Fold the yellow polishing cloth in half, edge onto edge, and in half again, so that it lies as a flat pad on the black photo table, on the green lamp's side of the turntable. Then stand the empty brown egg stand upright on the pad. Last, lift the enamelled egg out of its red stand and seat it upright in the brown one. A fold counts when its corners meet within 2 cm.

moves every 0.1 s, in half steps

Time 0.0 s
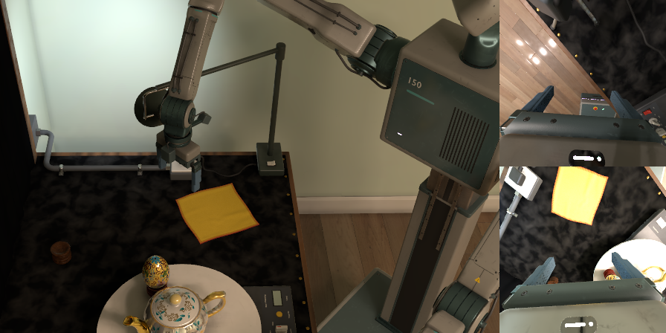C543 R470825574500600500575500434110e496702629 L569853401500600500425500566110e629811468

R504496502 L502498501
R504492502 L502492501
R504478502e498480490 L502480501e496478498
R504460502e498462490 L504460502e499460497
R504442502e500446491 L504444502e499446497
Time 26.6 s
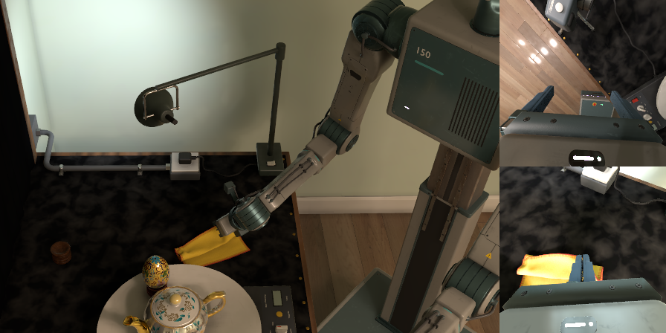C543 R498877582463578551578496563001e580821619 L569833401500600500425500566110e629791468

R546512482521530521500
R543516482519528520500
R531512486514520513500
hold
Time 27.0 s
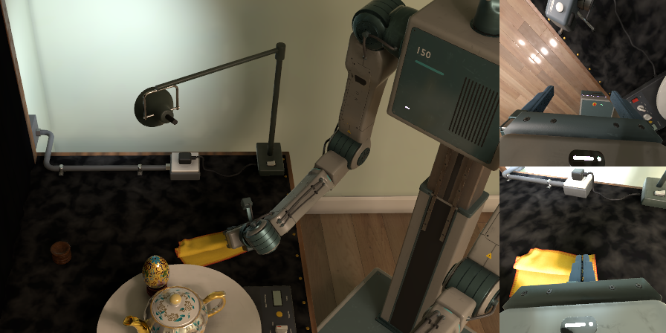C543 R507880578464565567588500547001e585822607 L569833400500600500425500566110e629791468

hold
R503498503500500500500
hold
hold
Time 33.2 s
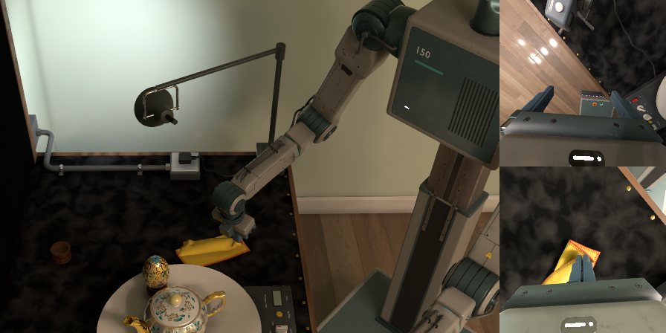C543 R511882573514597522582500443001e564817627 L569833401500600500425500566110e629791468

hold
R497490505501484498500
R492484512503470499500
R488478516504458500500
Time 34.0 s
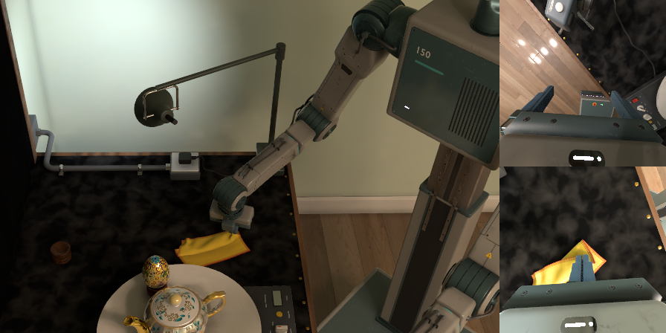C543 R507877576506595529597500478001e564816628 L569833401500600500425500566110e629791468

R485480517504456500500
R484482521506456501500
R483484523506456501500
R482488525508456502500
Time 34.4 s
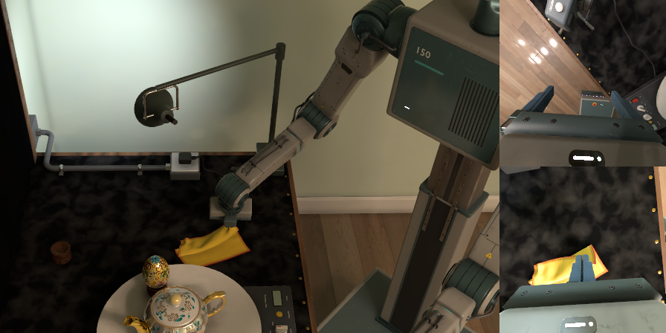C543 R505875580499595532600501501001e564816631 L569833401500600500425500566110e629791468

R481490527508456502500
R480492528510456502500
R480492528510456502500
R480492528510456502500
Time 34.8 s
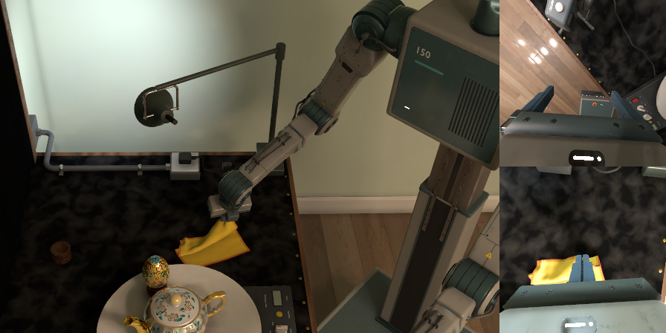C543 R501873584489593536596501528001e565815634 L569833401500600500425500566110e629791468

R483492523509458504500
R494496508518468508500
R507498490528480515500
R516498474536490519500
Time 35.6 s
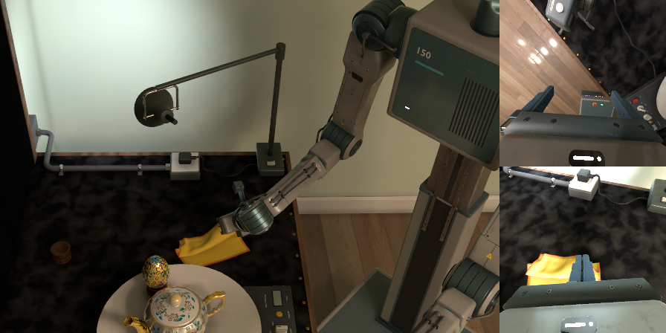C543 R502873581465573559586500551001e580821616 L569833400500600500425500566110e629791468

R514502480538496522500
R514504480537496524500
R513502482536496523500
R510500487526496516500
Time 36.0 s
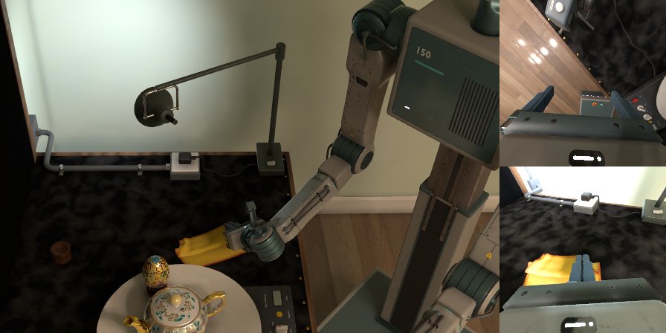C543 R504874577454550574585500553001e587822604 L569833401500600500425500566110e629791468

R505498494
hold
hold
hold
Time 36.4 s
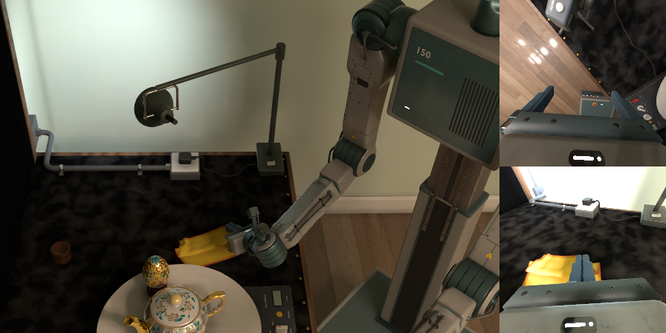C543 R504874577453546575584500554001e588822601 L569833401500600500425500566110e629791468

R505498494
R510498487
R514496480
R513496482
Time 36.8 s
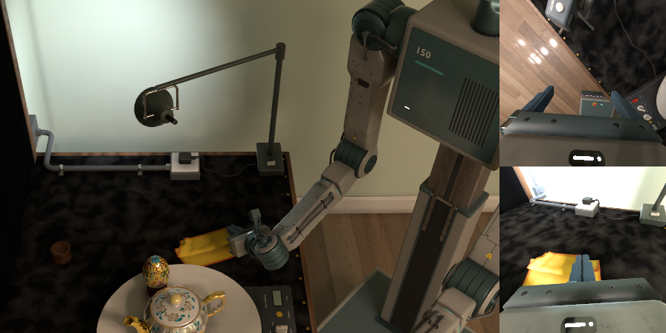C543 R505874575453546575584500554001e588822599 L569833401500600500425500566110e629791468

R510496487
R506498496500500500535
hold
hold
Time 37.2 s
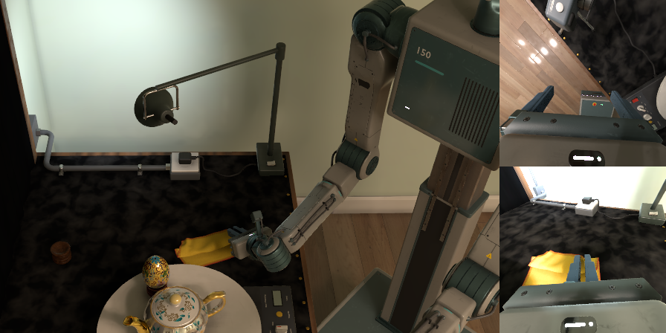C543 R506874573453546575584500554018e589822598 L569833401500600500425500566110e629791468

hold
hold
hold
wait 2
R500496500496500498500
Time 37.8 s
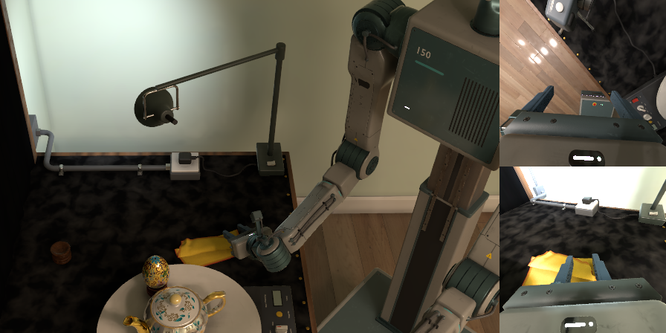C543 R506874573453546575584500554036e589822598 L569833401500600500425500566110e629791468

R495482491485504493500
R490466484474508486500
R477462483464512481500
R467474489459512479496
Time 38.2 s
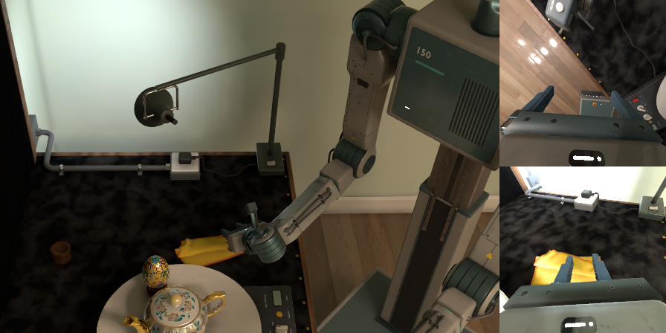C543 R505870571459559570586501550036e586822600 L569833401500600500425500566110e629791468

R453490501459510479500
R447500506459510479500
R442504511458508481500
R444506512458510481500
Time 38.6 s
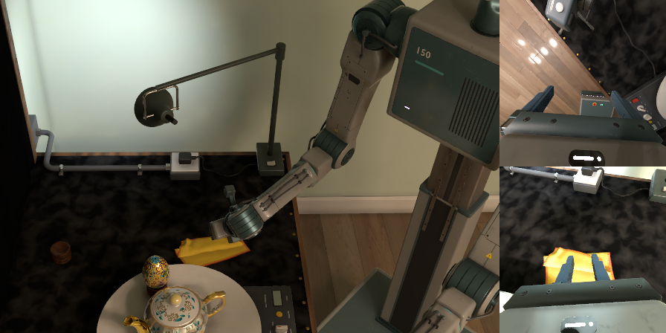C543 R496869571471578555590501544032e572821608 L569833401500600500425500566110e629791468

R444506512456510482497
R445504510456510480500
R446504508456510480500
R444502507458508481496
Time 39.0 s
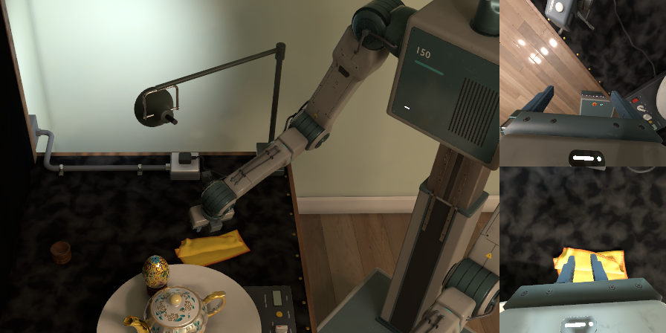C543 R486871573484593534592501539029e556816621 L569833401500600500425500566110e629791468

R444502507458508481500
R448500507459508483500
R464498506470508488500
hold
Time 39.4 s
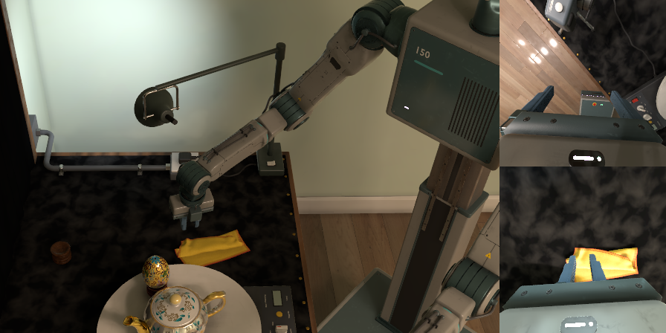C543 R476871574495599512594500534025e544808631 L569833401500600500425500566110e629791468

R497496501495502497500
hold
hold
R501522503496506498500
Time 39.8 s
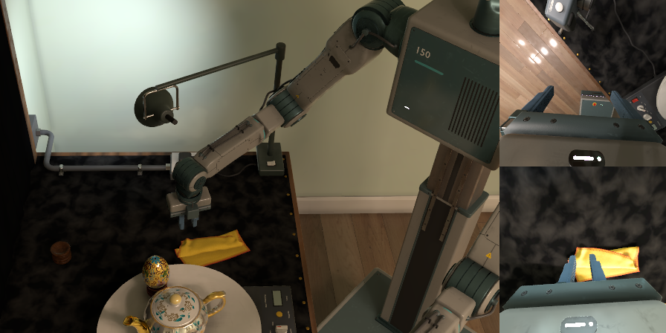C543 R476871574496599510594500533025e543808632 L569833401500600500425500566110e629791468

R500546504492512498500
R501564507490516498500
R501562507490516498500
R502552505
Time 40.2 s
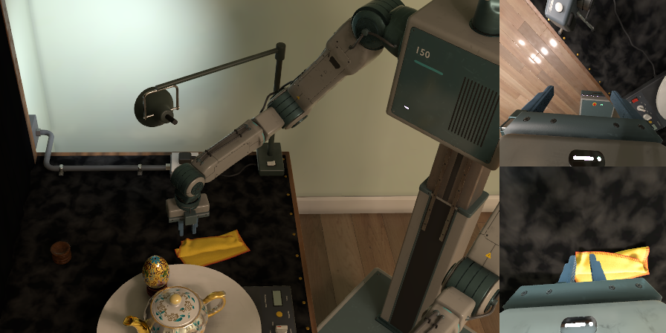C543 R475881575499600505597500525025e543808631 L569833401500600500425500566110e629791468

R501542503496506500500
R502534501
R502528501
R503516499
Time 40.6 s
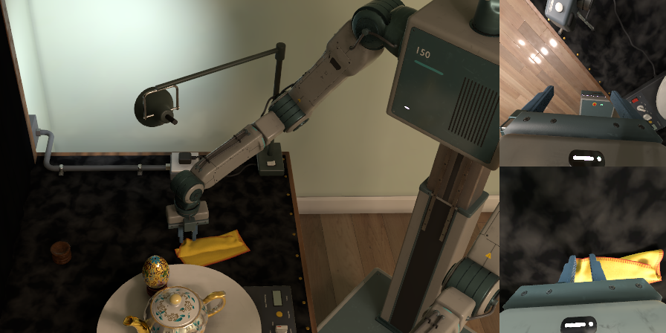C543 R475888575499600504597500523025e544809628 L569833401500600500425500566110e629791468

R503506499500500500496
R506502501
R508502502
R510502502
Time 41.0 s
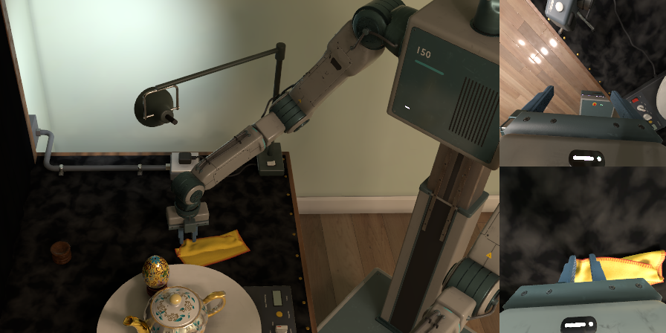C543 R475889575499600503597500523022e544810628 L569833401500600500425500566110e629791468

R512502503500500500496
R514502504
R514502504500500500496
R514502504
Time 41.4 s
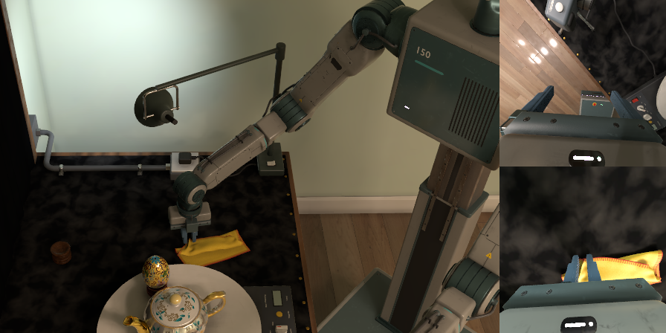C543 R477889576499600503597501523014e545810629 L569833401500600500425500566110e629791468

R512502503501500498496
R512502503
R508502502500500500497
hold
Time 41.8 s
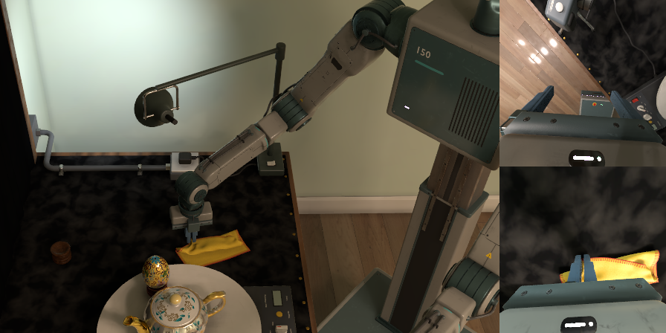C543 R478889576499600503597500523004e546810630 L569833401500600500425500566110e629791468

R504502502500500500497
hold
hold
R504488500506498501500
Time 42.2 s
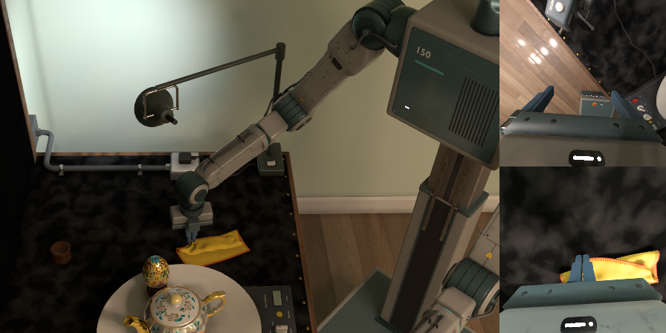C543 R478889576499600503597500523002e546810630 L569833401500600500425500566110e629791468

R505466498513496501500
R505446494518492504505
R504434491522490506500
R505436485525488507500
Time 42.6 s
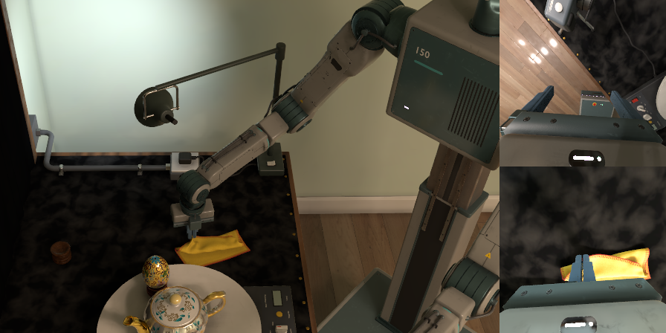C543 R478882575497599512596500527002e547810629 L569833401500600500425500566110e629791468

R506442477531486510500
R507456466534486511500
R509470456535484514500
R509484451535484514500
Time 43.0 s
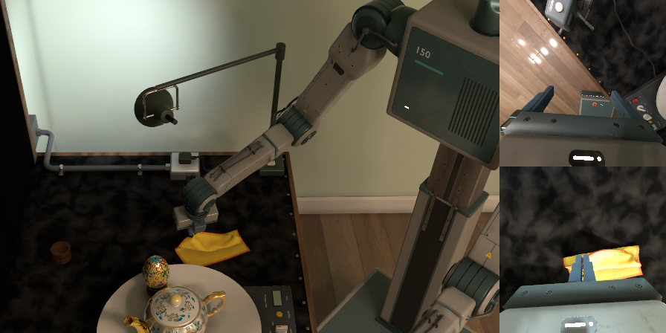C543 R479874570489595530594500535002e550814617 L569833401500600500425500566110e629791468

R511494452534484513500
R509504456531484514500
R509512460529484513500
R508512468522488510500
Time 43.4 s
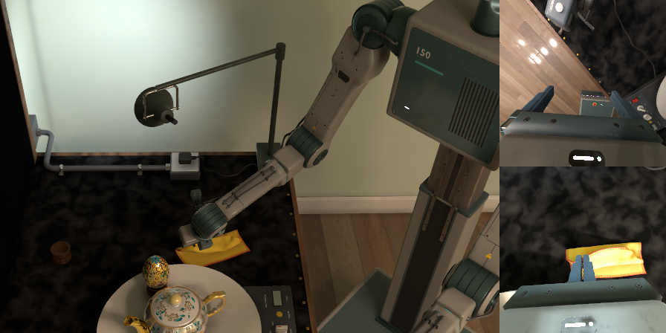C543 R480874563479587544591500542002e556818601 L569833401500600500425500566110e629791468

hold
hold
hold
R501498503499500502500
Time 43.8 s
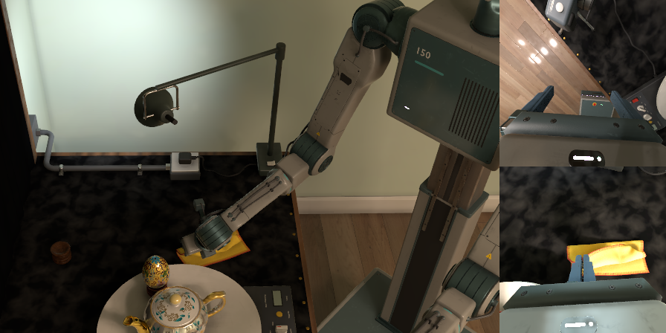C543 R481876559475583550589500546002e558818596 L569833401500600500425500566110e629791468

hold
hold
R502498501504500502500
R503496499515500507500
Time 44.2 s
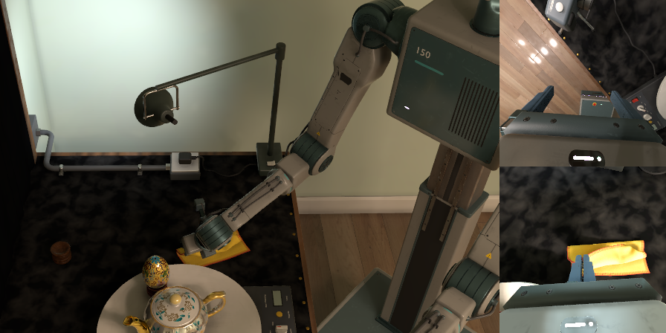C543 R481876559474583550589500546002e558818596 L569833401500600500425500566110e629791468

R503494497525500512500
R505492494534500518500
R506492492536498519534
R505492494526498514500
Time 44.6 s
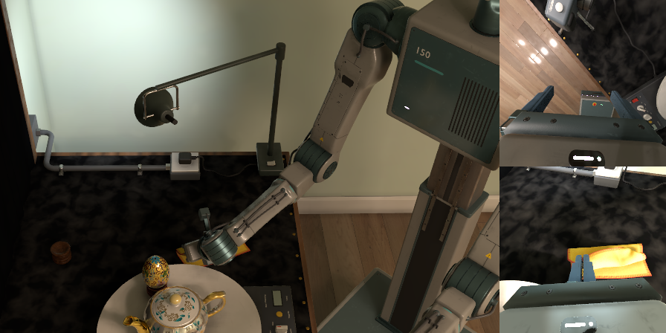C543 R481875559468570563589500546002e561818588 L569833401500600500425500566110e629791468

hold
hold
hold
hold
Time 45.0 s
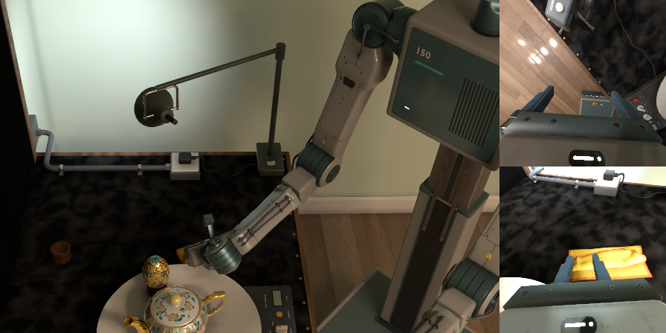C543 R482875558465565567589500546036e562818586 L569833401500600500425500566110e629791468

hold
hold
R504494502498500499511
R510474502487500494500
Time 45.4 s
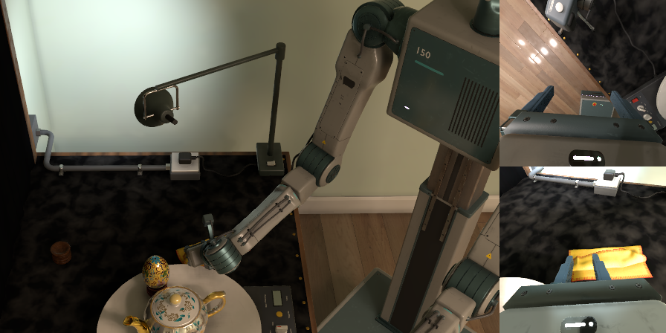C543 R482874558465566567589500546036e562818586 L569833401500600500425500566110e629791468

R518456508475500488520
R521456521465502484500
R524472535463500481508
R520492547462500478500
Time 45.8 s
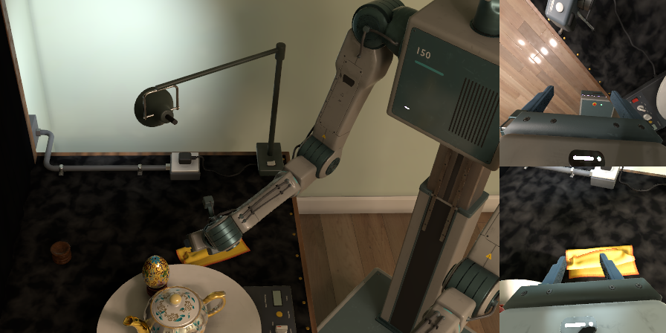C543 R485868561471579554589501546064e563819597 L569833401500600500425500566110e629791468

R518504552462500478508
R518512557463500481500
R517512559463500481508
R519512559463500481500
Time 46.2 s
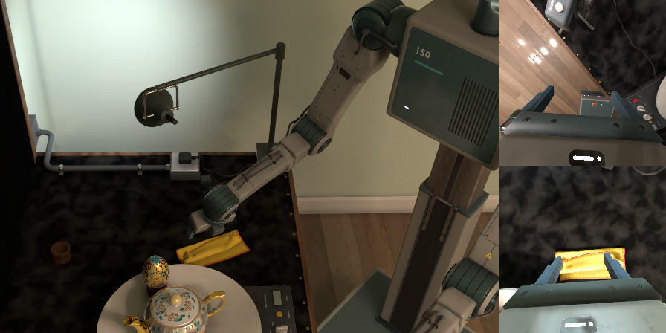C543 R488870570481592535589500547080e559817618 L569833401500600500425500566110e629791468

R519510555464500481500
R516506538474502486500
hold
hold
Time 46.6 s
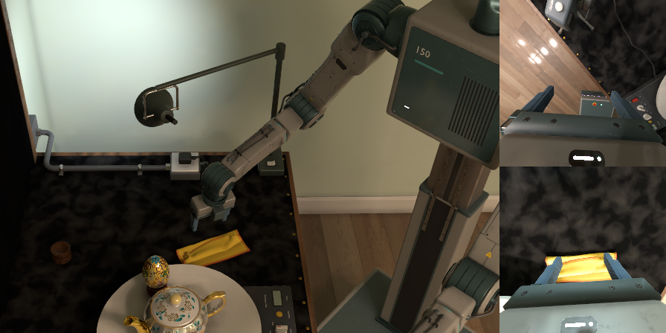C543 R490872577490598519589500546080e555811636 L569833401500600500425500566110e629791468

hold
hold
hold
hold
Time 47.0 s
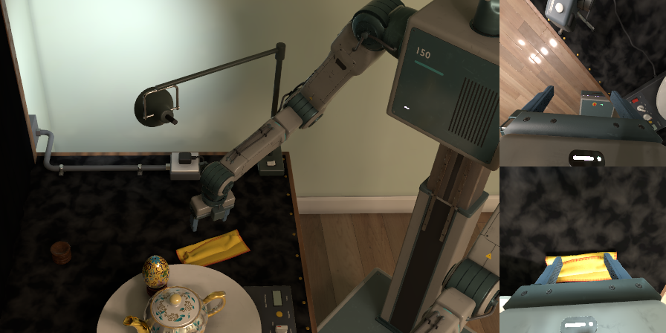C543 R490872577490598518589500546080e554811636 L569833400500600500425500566110e629791468

R503496503
hold
R504496502
hold
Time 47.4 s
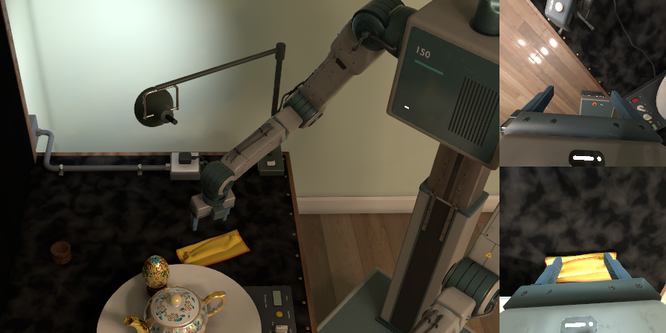C543 R490872578490598518589500546080e554811636 L569833401500600500425500566110e629791468

hold
hold
R498520499498498499508
R492544498495498497514
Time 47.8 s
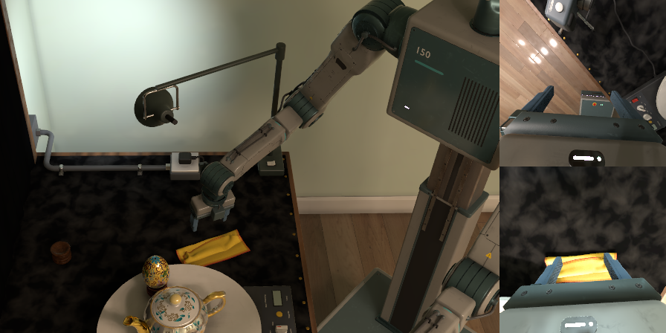C543 R490873578491598518589500546080e555811636 L569833401500600500425500566110e629791468

R491560496493500497500
R492558494493500497500
R497548492
R502534490
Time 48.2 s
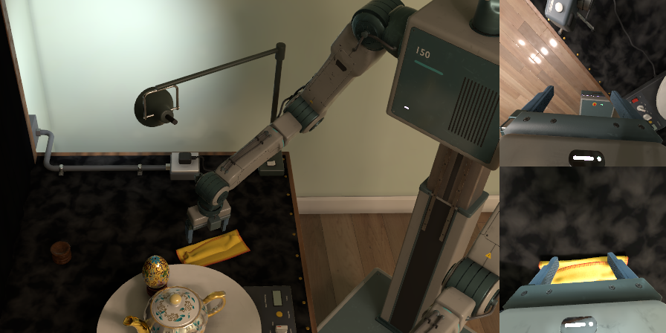C543 R488884576493599514589500546094e555813633 L569833401500600500425500566110e629791468

R510518483
R516506474
R519500469
R520498467
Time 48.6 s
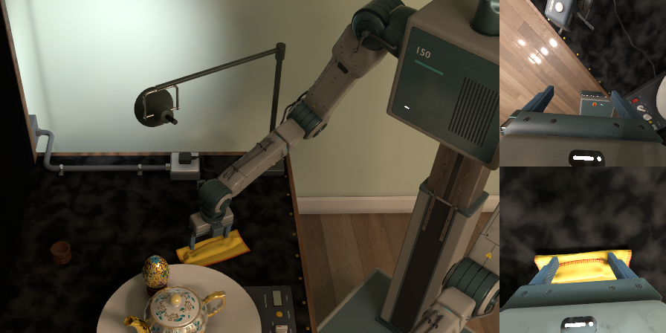C543 R491886572493599514589500546094e557814628 L569833401500600500425500566110e629791468

R520498467
R517496468
R520494467
R519490469
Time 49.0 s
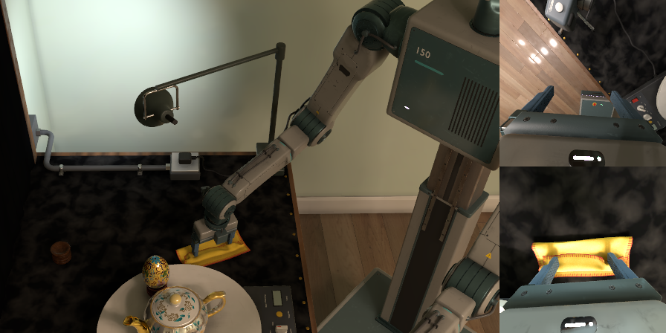C543 R493885566493599514589500546094e560816623 L569833401500600500425500566110e629791468

R519486469
R518482471
R515480472
R514480474
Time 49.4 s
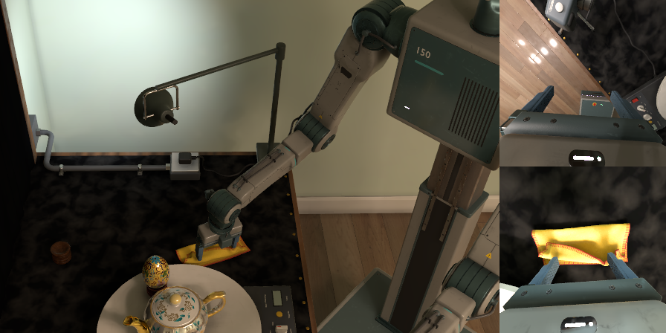C543 R496883561493599514589500546094e562818619 L569833401500600500425500566110e629791468

R512470479
R511460485
R508448493
R506446496
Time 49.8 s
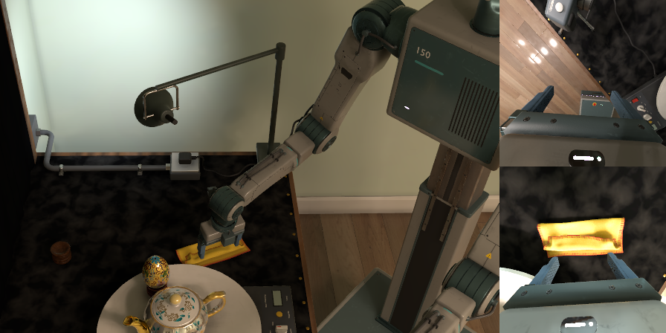C543 R498877558492599514589500546094e563818618 L569833401500600500425500566110e629791468

R503460499
R502478501
hold
hold
hold
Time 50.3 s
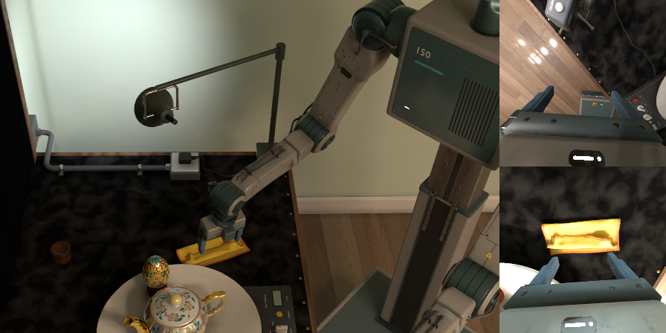C543 R498872558493599514589500546094e562818619 L569833401500600500425500566110e629791468

hold
R483508527500500500507
R464518554500500500513
R451530572502502501500
R453534569
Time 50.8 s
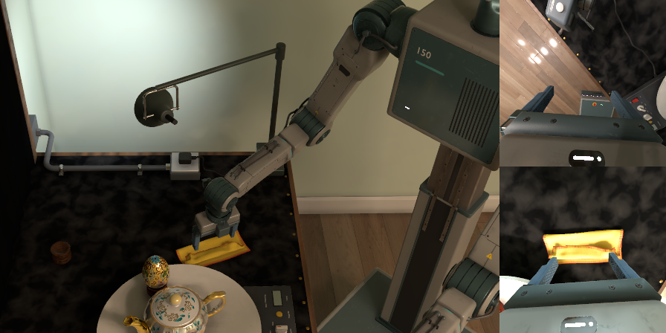C543 R494874564493599515589500546098e558816624 L569833400500600500425500566110e629791468

R468538549
R486542526
R499542506
R503540497
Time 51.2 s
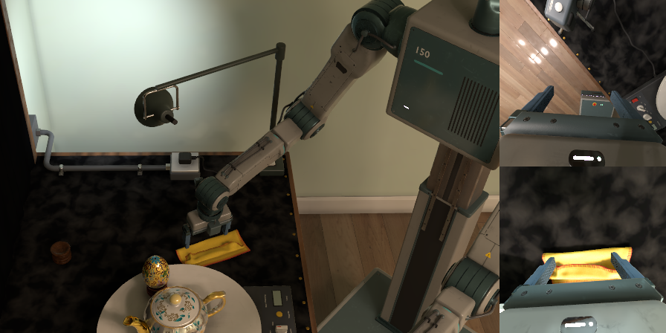C543 R488883572493599515589500546107e556814627 L569833401500600500425500566110e629791468

R508526488498500499500
R511512481496500498500
R514500474493500497500
R518498471490500498500
